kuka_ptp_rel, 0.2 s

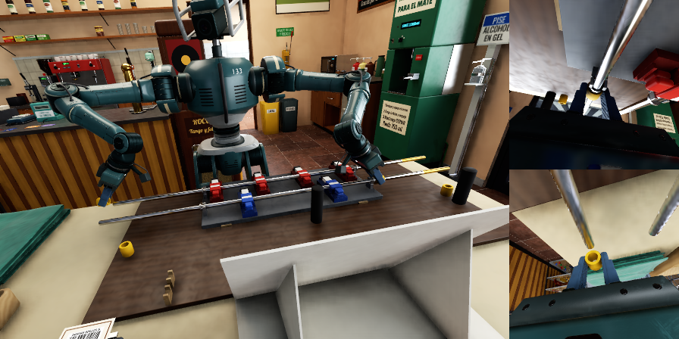R joints 101 69 -126 123 -121 95 -32, 353 -419 73, 1 -57 -82, 100 0 1, 26. L joints 82 60 -102 97 -124 94 -48, 455 448 58, 1 58 -82, -100 0 -1, 26. Torso joints 379. Base. Camera 1057 -37 438, -90 13 -43, 17 98 -7

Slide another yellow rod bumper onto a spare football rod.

R: GRIP(0.4)
L: PTP_REL {A1 -0.17, A2 -0.52, A3 0.08, A4 0.31, A5 0.07, A6 0.41, A7 0.74}
L: GRIP(1.0)
